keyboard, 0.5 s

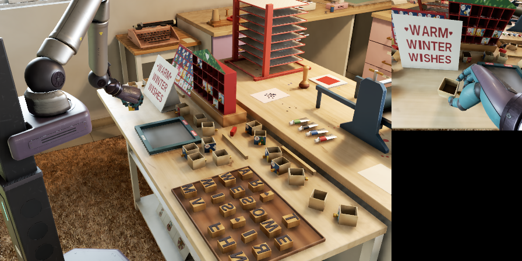R -288 721 1547, -7 86 50, 99 0 14, 25, tips 15 18 124, 15 73 125, 7 44 65, -10 41 57, -21 40 52. Base. Camera 788, -1 49 87, 100 3 0

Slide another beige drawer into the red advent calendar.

> d55 r44 s22 e16 x15 middle 0 1 -3 ring -1 2 -2 little -1 1 -1
